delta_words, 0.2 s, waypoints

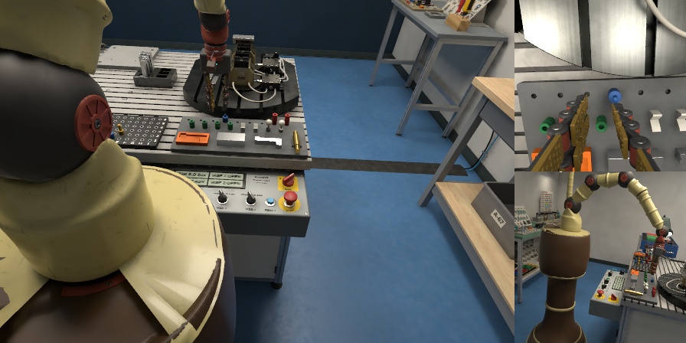R -111 517 902, 0 100 0, 100 0 -2, 30. Base. Camera 1505, 3 67 74, 100 -4 0

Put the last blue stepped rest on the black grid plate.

R right 17 away 6 tipaway 0 B500500500
